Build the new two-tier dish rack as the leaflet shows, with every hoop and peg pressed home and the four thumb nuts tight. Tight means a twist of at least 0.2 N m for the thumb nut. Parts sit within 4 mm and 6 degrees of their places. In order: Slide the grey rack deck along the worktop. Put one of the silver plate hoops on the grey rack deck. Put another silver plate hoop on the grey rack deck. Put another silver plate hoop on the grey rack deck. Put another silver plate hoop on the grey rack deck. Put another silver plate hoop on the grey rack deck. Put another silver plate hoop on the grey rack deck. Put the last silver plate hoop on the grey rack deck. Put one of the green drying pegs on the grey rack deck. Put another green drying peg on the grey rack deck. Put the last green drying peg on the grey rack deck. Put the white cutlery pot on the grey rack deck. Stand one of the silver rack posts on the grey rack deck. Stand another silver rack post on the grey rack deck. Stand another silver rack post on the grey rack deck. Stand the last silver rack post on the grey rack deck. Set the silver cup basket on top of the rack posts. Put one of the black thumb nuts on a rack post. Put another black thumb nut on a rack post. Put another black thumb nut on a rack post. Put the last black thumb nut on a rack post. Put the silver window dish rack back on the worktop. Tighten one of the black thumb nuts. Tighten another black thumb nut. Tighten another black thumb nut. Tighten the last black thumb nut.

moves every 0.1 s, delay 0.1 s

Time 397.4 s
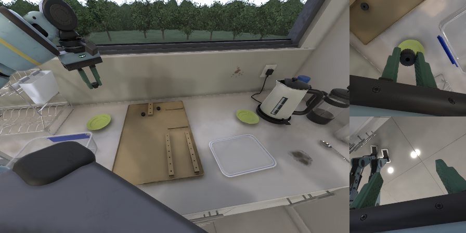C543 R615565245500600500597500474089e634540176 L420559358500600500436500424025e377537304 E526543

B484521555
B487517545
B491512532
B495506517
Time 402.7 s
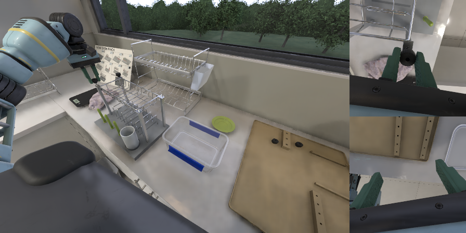C543 R615565245500600500597500474089e634540176 L403567384500600500432500427025e387536313 E526543

L500505500
hold
hold
L500500500500500500515
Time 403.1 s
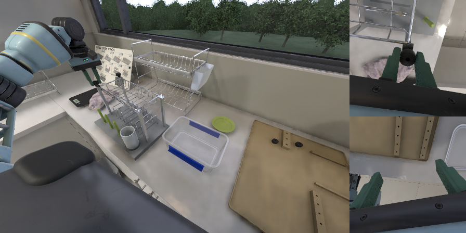C543 R615565245500600500597500474089e634540176 L403570384500600500432500427025e386537312 E526543

L500500500500500500513
hold
hold
hold
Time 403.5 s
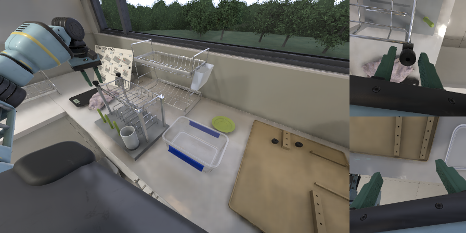C543 R615565245500600500597500474089e634540176 L403570384500600500432500427038e386537312 E526543

hold
L501487500
L502476496
L507478478
L511486459
